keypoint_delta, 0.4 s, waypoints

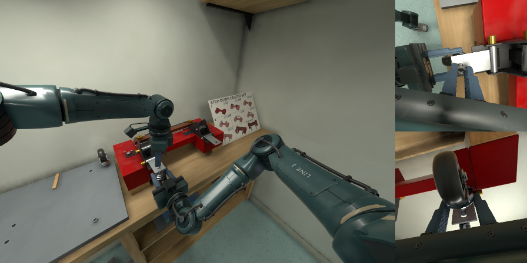R -146 405 355, -59 0 81, -81 0 -59, 43. L -145 342 357, -17 98 -5, -25 0 97, 14. Base. Head -15 31. Camera 521, 0 52 86, 100 0 0

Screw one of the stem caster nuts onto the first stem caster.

R499490500494500495508500506 L500500500503500486497500513
